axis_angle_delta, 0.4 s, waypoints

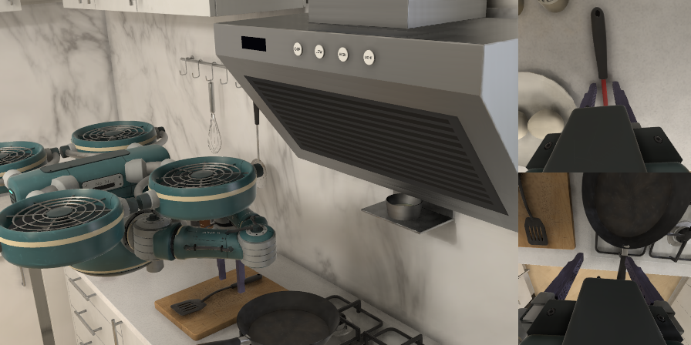R 239 -161 223, 0 0 -100, 0 -100 0, 80. L 285 509 19, 31 -1 -95, -1 -100 0, 30. Camera -482 -1370 1000, 53 78 -32, 81 -58 -5

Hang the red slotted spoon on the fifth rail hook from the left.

right position: 0.0 0.0 0.0
left position: 0.0 0.0 -0.3; rotation: 0.93 -0.24 0.28 0.2
